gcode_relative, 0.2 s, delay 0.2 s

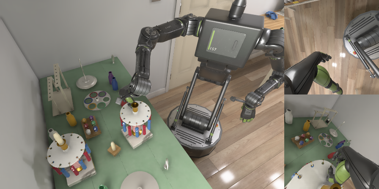R 572 -340 966, -4 1 -100, -37 -93 0, 13, tips 16 27 107, 17 65 108, 6 44 66, -10 42 59, -22 40 53. L 85 268 698, -78 7 -62, -62 -19 76, 96, tips 15 12 123, 21 -106 124, 4 -106 125, -13 -107 122, -28 -104 102. Base. Camera 1033 -8 1630, -61 -32 -73, -46 89 -1

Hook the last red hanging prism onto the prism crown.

T1 G91 G1 X-0.6 Y-1.1 Z7.7 A0.0 B0.0 C0.0 S16.3
T1 M100 (thumb) 0.5 0.9 -0.3
T1 M100 (middle) 0.0 -0.8 1.5
T1 M100 (little) 0.1 0.1 1.9
